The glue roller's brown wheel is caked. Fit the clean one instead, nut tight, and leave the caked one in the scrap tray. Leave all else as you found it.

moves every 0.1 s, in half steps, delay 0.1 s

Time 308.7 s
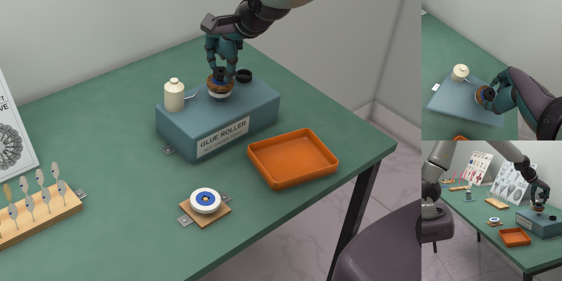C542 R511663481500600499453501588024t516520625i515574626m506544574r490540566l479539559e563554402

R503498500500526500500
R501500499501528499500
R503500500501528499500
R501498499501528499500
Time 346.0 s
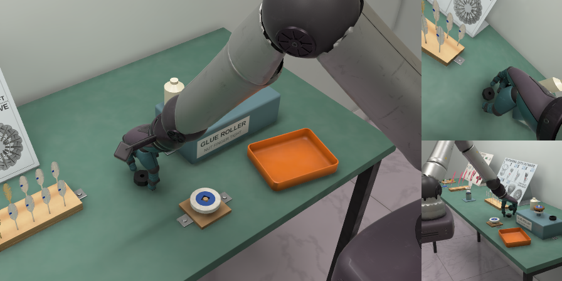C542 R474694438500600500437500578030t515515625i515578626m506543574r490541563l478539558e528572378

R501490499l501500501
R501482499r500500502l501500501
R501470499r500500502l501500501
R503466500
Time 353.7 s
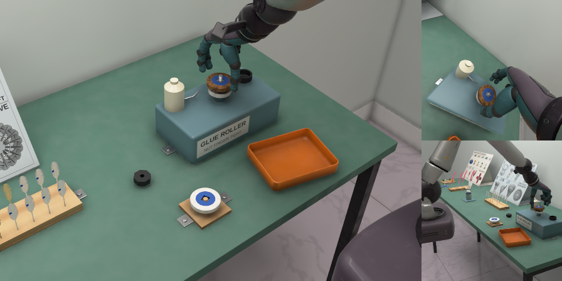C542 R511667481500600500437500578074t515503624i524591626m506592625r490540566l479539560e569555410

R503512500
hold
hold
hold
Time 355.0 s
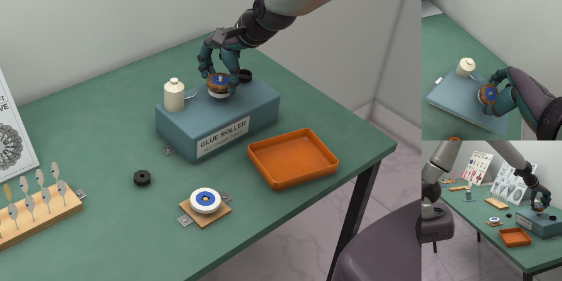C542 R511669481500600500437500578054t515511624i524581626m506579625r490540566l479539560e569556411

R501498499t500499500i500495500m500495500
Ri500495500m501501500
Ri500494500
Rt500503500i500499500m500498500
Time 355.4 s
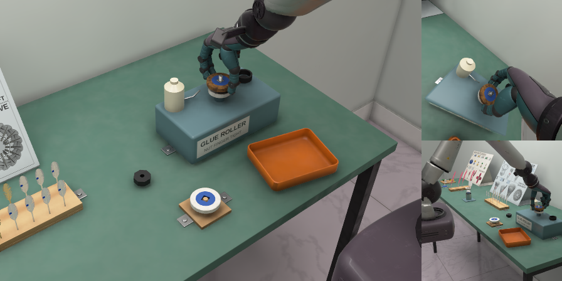C542 R510669481500600500437500578053t515510624i524577626m507579625r490540566l479539560e569556411

Rt501511499i500496499m500494499r500500498l500500498
Rt501517498i499493498m500491498r500500497
Rt501519498i499491499m500491498r500500497l501500497
Rt501519498i499490499m500490498r500500497
R503496500r500500497l501501497
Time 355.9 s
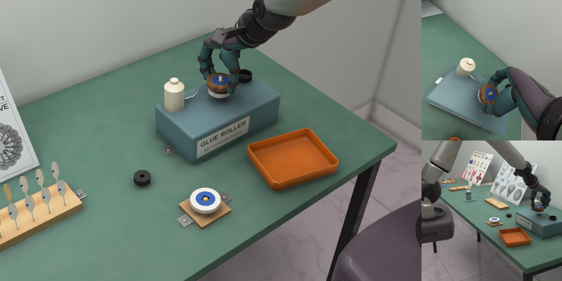C542 R511669481500600500437500578049t515512624i524576625m506577625r490540563l479539557e569556411

R503492500r500500497
R503488500r500500497l500500498
R501486499r500501497l500500498
R501484499
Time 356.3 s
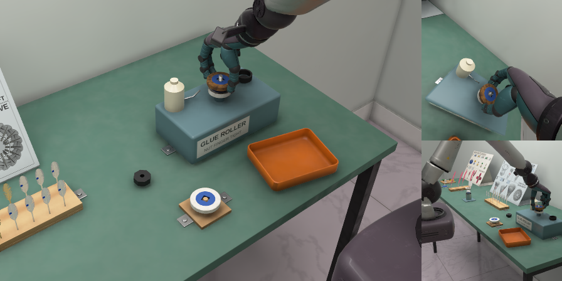C542 R511668481500600500437500578049t515512624i524576626m507577625r490540560l479540555e569555410

R501484499r500501498l500501498
R501484499
R501484499
R501484499r500501499l500501498
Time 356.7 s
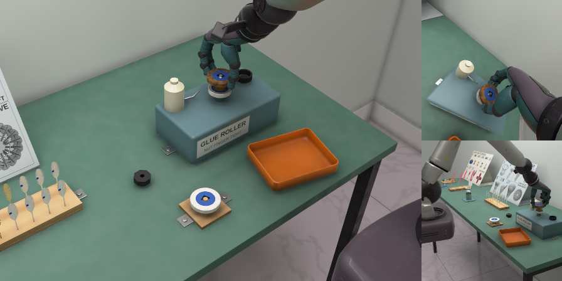C542 R511665481500600500437500578049t515512624i524576626m507577625r490541557l478541553e570555409

R503484500
R503484500
R501484501r499501499
R501484501
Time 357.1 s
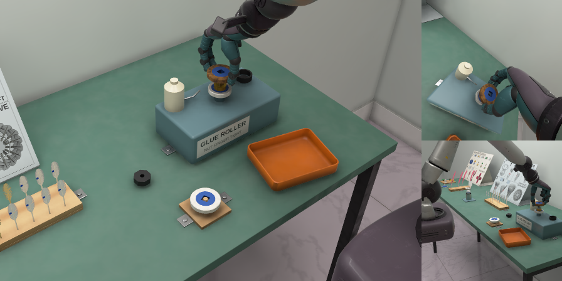C542 R511663481500600500437500578049t515512624i524576626m507577625r490542556l478542551e570553408

R500484500
R501484499
R501484499
R503484500
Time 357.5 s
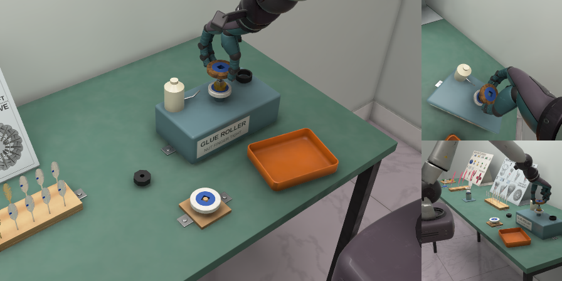C542 R510660481500600500437500578049t515512624i524576626m507577625r489542556l478542551e571553407

R503484500
hold
hold
hold
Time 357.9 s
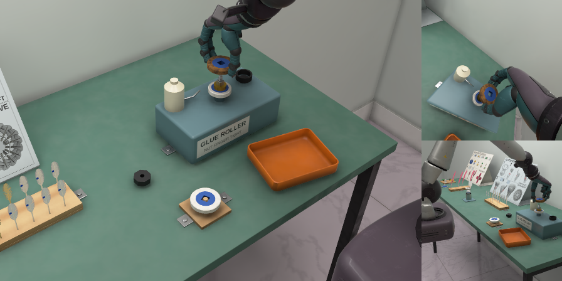C542 R510658481500600500437500578049t515512624i524576626m507577625r489542556l478542551e571552406

hold
R512498489501496499500
R524500482501494499500
R537500474500492500500
R543502469500490500500
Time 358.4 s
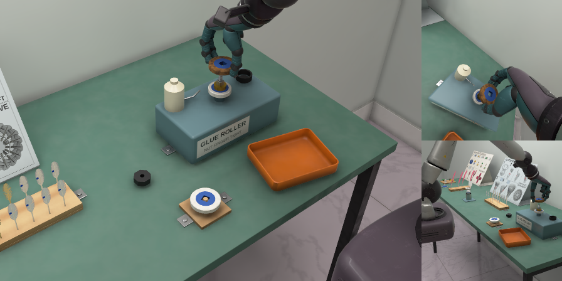C542 R513658480500600500436500577049t515512624i524576626m507577625r489542556l478542551e574551405

R548502467500488500500
R552502466500488500500
R555504466500486500500
R557506463500484500500
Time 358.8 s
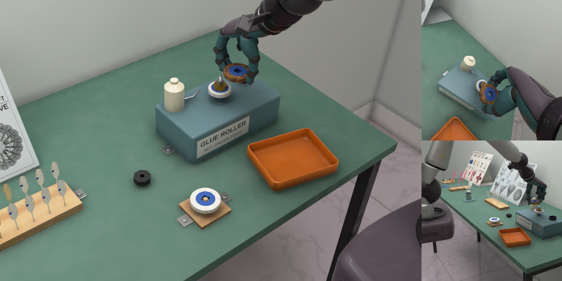C542 R521659474500600500431500572049t515512624i524576626m507577625r489542556l478542551e584549404

R557508463500484500500
R557510460499482501500
R557516457499480501500
R558526455499478501500
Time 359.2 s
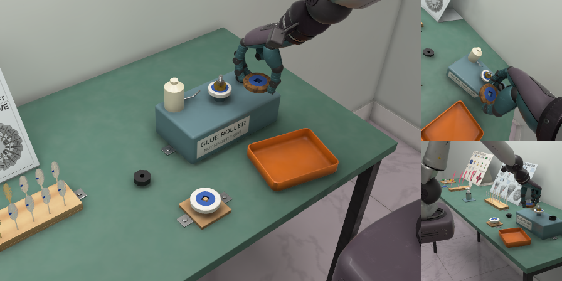C542 R530660467500600501424500565049t515512624i524576626m507577625r489542556l478542551e597548404

R560534457500476500500t502519497r500501500
R558540458500476500500
R551546460500478500500
R545550465500480500500
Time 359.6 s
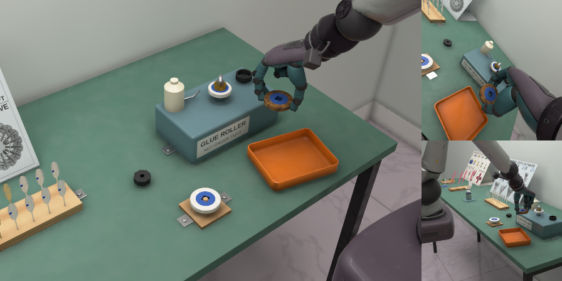C542 R540666460500600501415500553049t515512624i524576626m507577625r490543556l478542551e612552408

R535552470499482499500
R527552476499486499500
R520552480499490501500
R515554484499492501500
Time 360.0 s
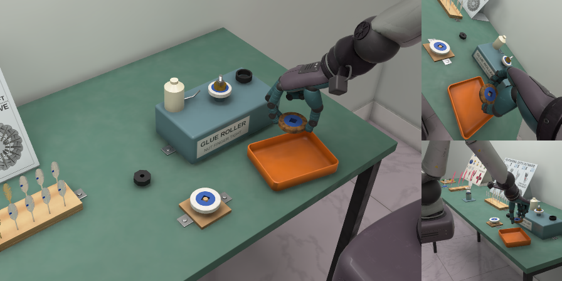C542 R546676455501600500410500544049t515512624i524576626m507577625r490543556l478542551e620558414

R512554489500494500500
R507552493
R505548497
R504542498500498500500
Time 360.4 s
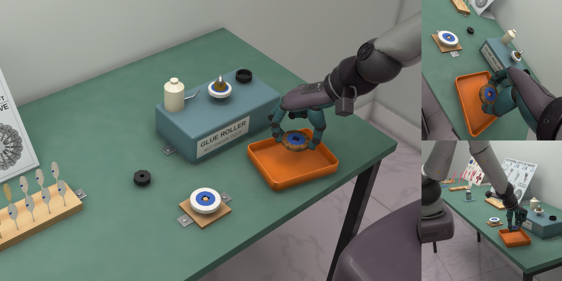C542 R548685454500600500409500541049t515512624i524576626m507577625r490543556l478542551e623565422

R504528498
hold
hold
hold
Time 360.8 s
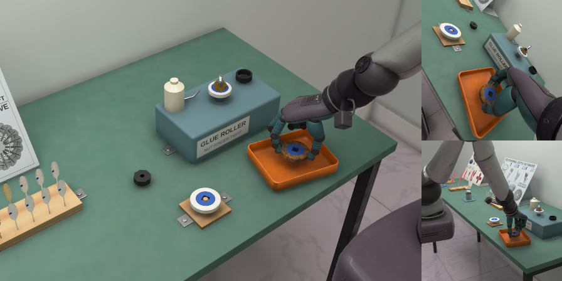C542 R548690454500600500409500540049t515512624i524576626m507577625r490543556l478542551e624568425

hold
R500504500
R499508499
R500512497
R500512497
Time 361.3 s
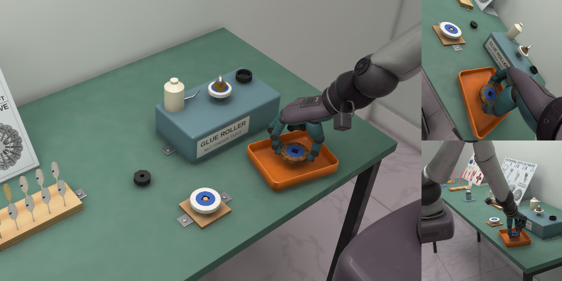C542 R548691454500600500409500541049t515512624i524576626m507577625r490543556l478542551e624569427

R501512499
R500512500
R500510500
R501508499
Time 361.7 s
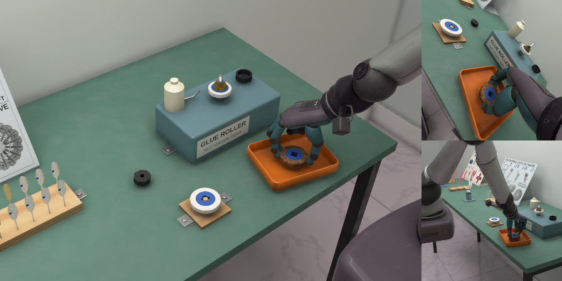C542 R548693454500600500409500540049t515512624i524576626m507577625r490543556l478542551e624571428

R501506499
R501504499
R500504497
R500504497
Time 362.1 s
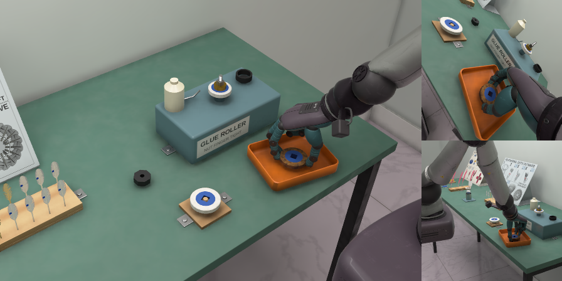C542 R548695454500600500409500541049t515512624i524576626m507577625r490543556l478542551e624572429

R500504497
R501504499
R501498499
hold
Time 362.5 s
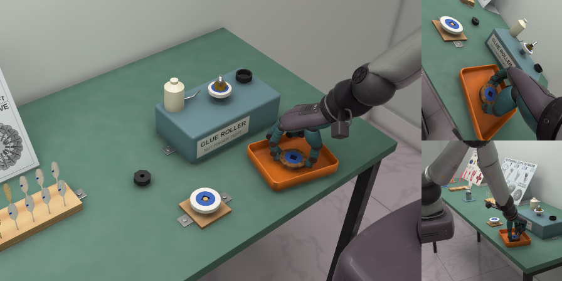C542 R548695454500600500409500540049t515512624i524576626m507577625r490543556l478542551e624572430

hold
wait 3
Rt500515498i499492498m500492498
Rt500506500i499497500m500497500
Rt500499500i500501500m500501500
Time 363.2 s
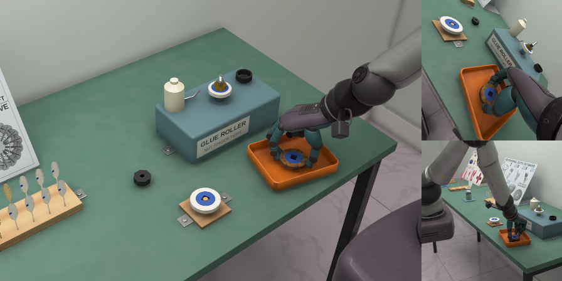C542 R548695454500600500409500541050t515512624i524576625m507577625r490543556l478542551e624572430

Rt500497500i500503500m500503500
Rt500496500i500505500m500505500
Rt500493500i500512500m500510500r500500503l500499501
Rt500496500i500509500m500508500r500498506l501498505
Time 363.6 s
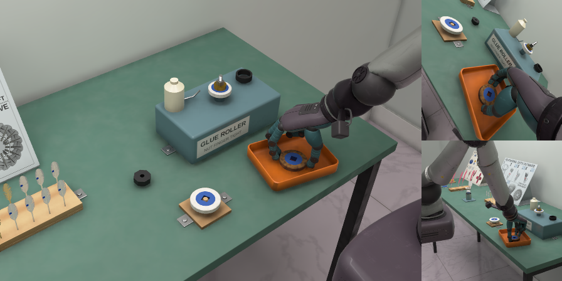C542 R548695454500600500409500541061t515507624i524582626m507583626r490543557l478541551e624572430

Rt500499500i500505500m500504500r500499504l500499504
Rr500498505l501499506
Rt500502500i500499500r500499504
R500498497t500501500r500498503l501499504
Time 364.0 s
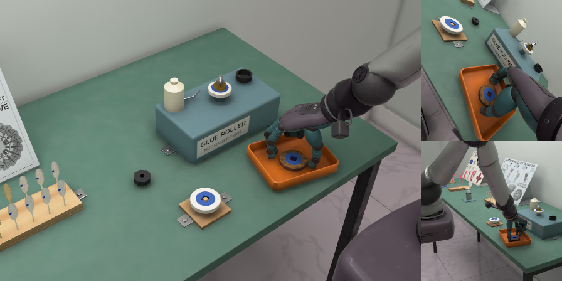C542 R548695454500600500409500541067t515506624i524588626m507587626r490541562l478540556e624572430

R500494497r500500502l500500502
R500490497r500500502
R501482499
R501472499
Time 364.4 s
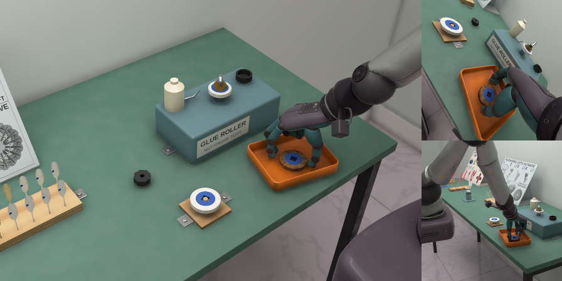C542 R548694453500600500409500540065t515506624i524587626m507587626r490540566l479539559e624571429

R503462497
R503454497
R503464497
hold
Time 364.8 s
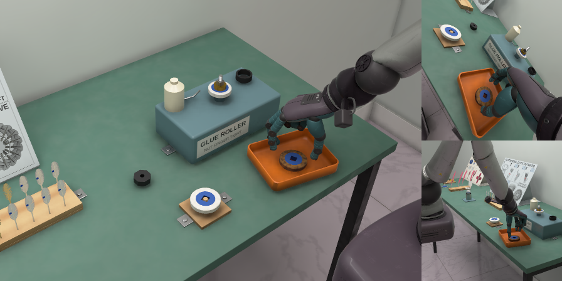C542 R548687453500600500409500541065t515506624i524587626m507587626r490540566l479539559e623565423

hold
hold
R491488495t500495500i500505500m500505500
R482476490
R472464483
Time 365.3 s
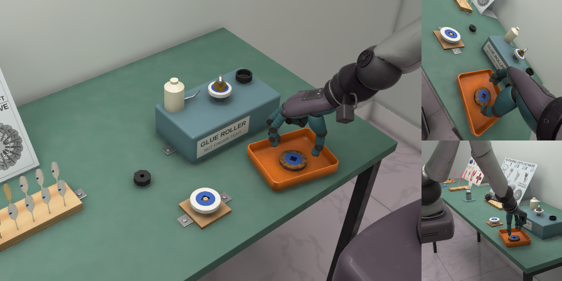C542 R548685453500600500409500541070t515504624i524589626m507589626r490540566l479539559e622564421

R467462476
R463466475501502501500
R459472474
R454482470
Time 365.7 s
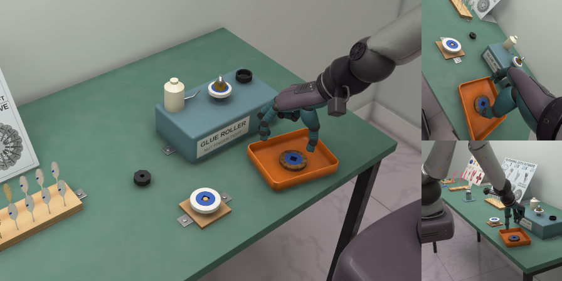C542 R542679449500600500409500541075t515502624i524592626m507592626r490540566l479539559e616558417

R448490465
R444494458
R441496455
R438496453500502500500
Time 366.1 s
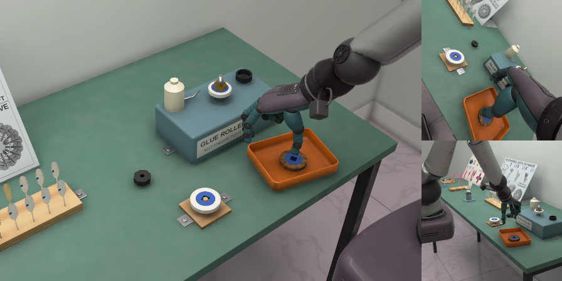C542 R533678444500600501409500541075t515502624i524592626m507592626r490540566l479539559e606555415

R436496451
R435496450
R436498449
R442498451
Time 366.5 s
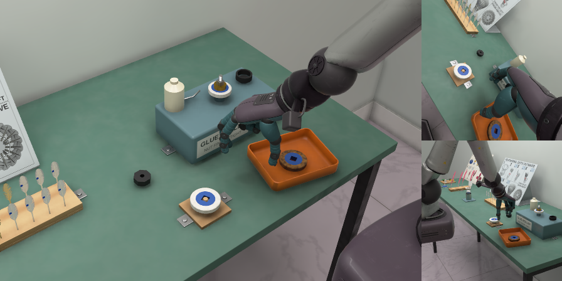C542 R521677435500600500409500542075t515502624i524592626m507592626r490540566l479539559e593552412

R446500455500502500500
R451502459
R455508463
R460518467
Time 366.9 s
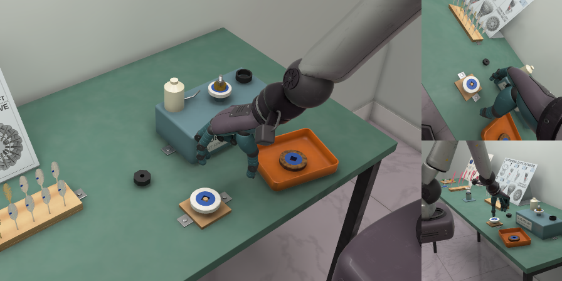C542 R512677429500600500410500543075t515502624i524592626m507592626r490540566l479539559e584551409

R464526474e456522522
R469532478
R475530483
R485522487
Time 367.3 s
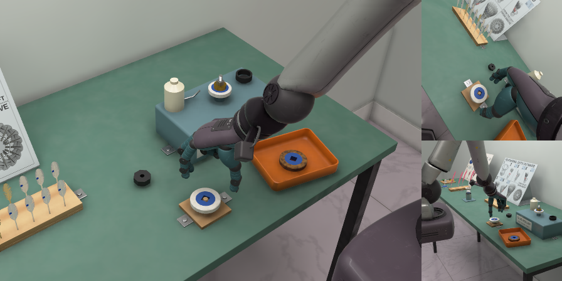C542 R505682423500600500410500543075t515502624i524592626m507592626r490540566l479539559e574555413

hold
hold
hold
R503504500
R501510499
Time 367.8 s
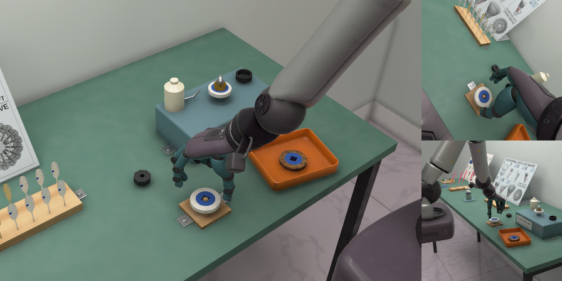C542 R503685422500600500410500543075t515502624i524592626m507592626r490540566l479539559e573556414

R501516499499502501500
R501520499
R504522498
R504522498
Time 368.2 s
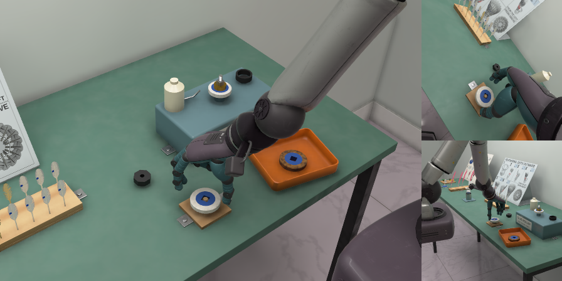C542 R503688422500600500410500544075t515502624i524592626m507592626r490540566l479539559e572559418

R503522497
R503518497
R503512497
hold
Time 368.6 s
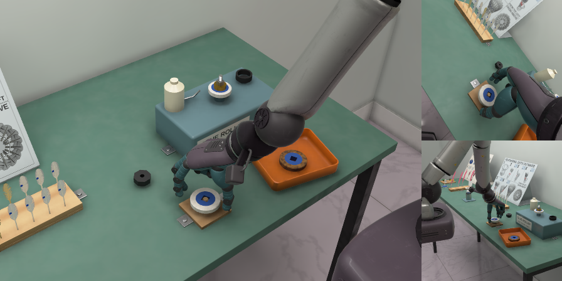C542 R503691422500600500410500544075t515502624i524592626m507592626r490540566l479539559e570562422

hold
hold
Rt500505500i500497500m500495500
hold
Rt500505500i500497500m500495500
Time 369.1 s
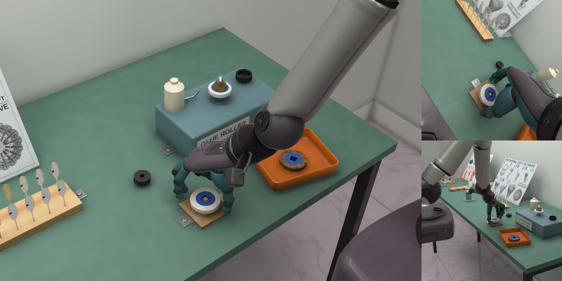C542 R504692422500600500410500544071t515504624i524590626m507589626r490540566l479539559e570563422

Rt500505500i500497500m500495500
Ri500497500m500495500
Rt500504500i500496500m500495500
Rt500504500i500496500m500495500
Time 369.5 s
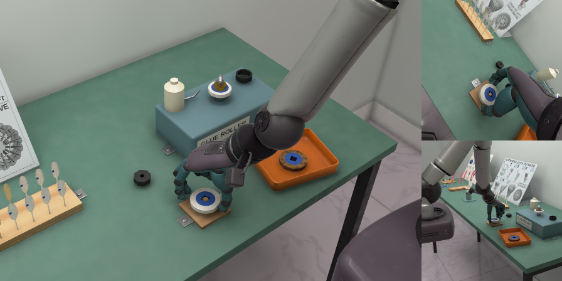C542 R504692422500600500410500544060t515509624i524587626m507583626r490540566l479539559e570563422

Rt500504500i500496500m500494500
Rt500499500i500496500m500494500
Ri500495500m500499500
Ri500495500
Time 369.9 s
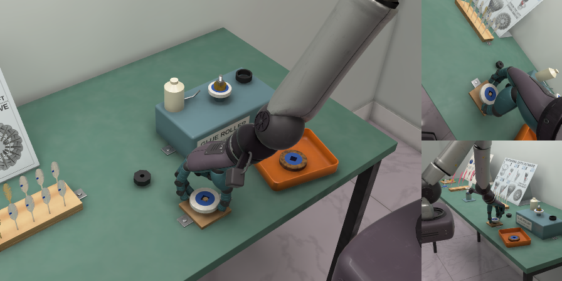C542 R504692422500600500410500544055t515510624i524581626m507578626r490540566l479539559e570563422

Ri500495500
Ri500494500
Ri500494500
Rt500502500i500499500m500498500
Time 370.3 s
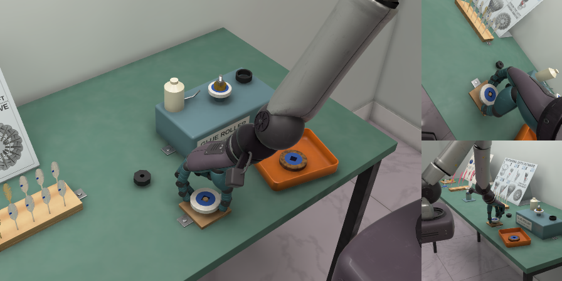C542 R503692422500600500410500544053t515509624i524576626m507578626r490540566l479539559e570563422

Rt500510500i499497499m500495499r500500499l500500499
Rt501517499i499494499m500493498r500500497l500500497
Rt501519498i499491498m499492497l501500497
Rr500500497
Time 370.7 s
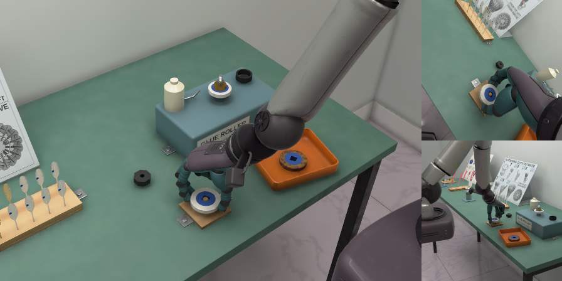C542 R504692422500600500410500544050t515511625i524575626m506576625r490540564l479539557e570563422

R501496499t501519498i499489498m500490498r500500497l501501498
R501494499m500491498l500500498
R503490500r500500497l500500498
R503488500t501519497r500501497l500500498
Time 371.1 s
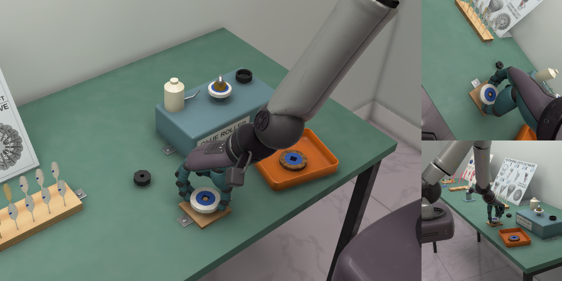C542 R503691422500600500410500544049t515511625i524575625m506576625r490540561l479540555e570562421

R503482500
R503476500r500501497l500501498
R503468500
R503462500
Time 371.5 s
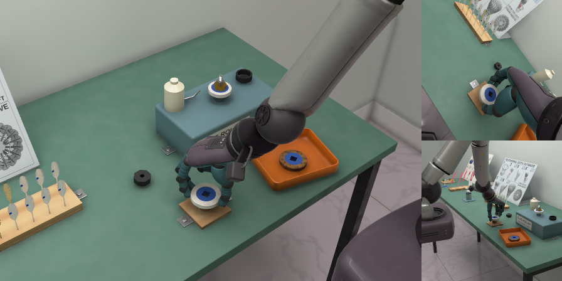C542 R504688422500600500410500544049t515511624i524575625m506576625r490541557l479541552e572559418

R503460503r500501499l500501499
R503458505500502500500
R505456510500504500500
R505452512500506500500
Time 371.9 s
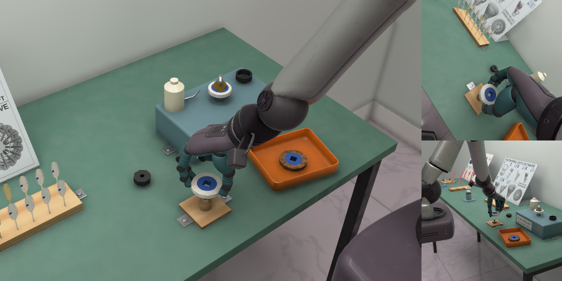C542 R504681422500600500411500545049t515511624i524575625m506576625r490542557l478542551e575553410

R505450518
R506448524500506500500
R508448531500506500500
R509450532500508500500
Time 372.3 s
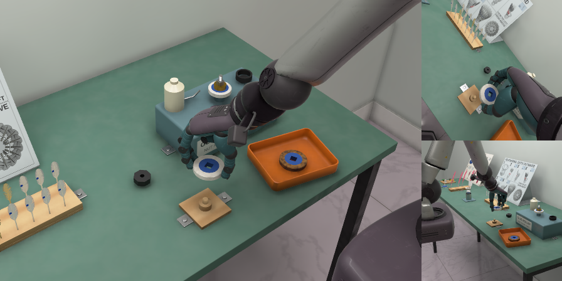C542 R504672426500600500412500548049t515511624i524575625m506576625r490542557l478542551e577548399

R512454538500508500500
R514458542500510500500
R513458549501512501500
R515460556501514501500
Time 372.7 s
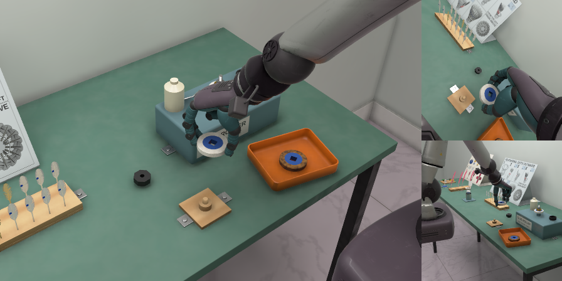C542 R506665433500600500415500553049t515511624i524575625m506576625r490542557l478542551e578545390

R517462563501516499500
R517464568501516499500
R517466571500516500500
R519470573500518500500
